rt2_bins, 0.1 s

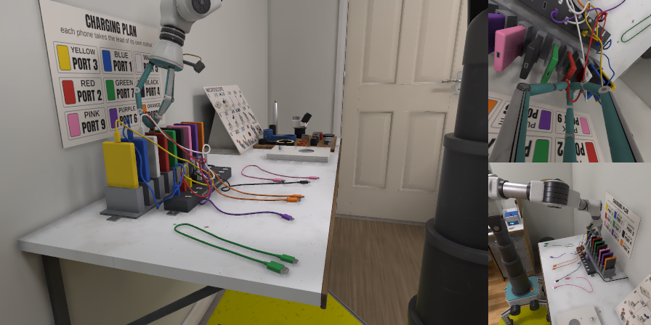R 681 -125 186, 22 25 -94, -1 97 25, 0, tips 0 -11 196, 3 2 199, -3 2 199. Base. Camera 214 562 286, 30 -92 -25, -95 -30 -2

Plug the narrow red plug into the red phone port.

0 128 128 128 126 126 121 176 128 128 128 128 128 128 128 128 128 128 128 128
